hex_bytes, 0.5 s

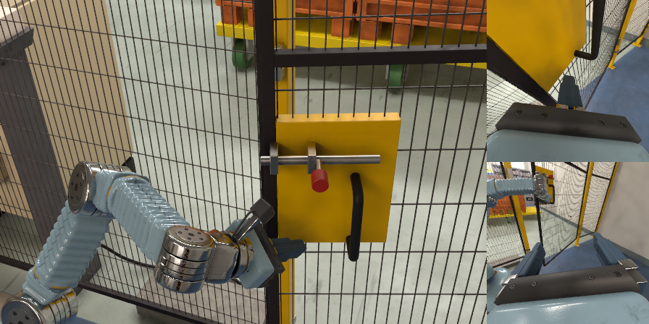R -391 646 232, 87 7 49, 49 -27 -83, 94. L 50 664 688, 71 47 53, 40 36 -84, 0. Camera 1621, -3 58 81, 100 5 0

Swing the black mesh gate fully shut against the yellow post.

8037FD7FD8008008000007F368D9047EC80A7D5FEE
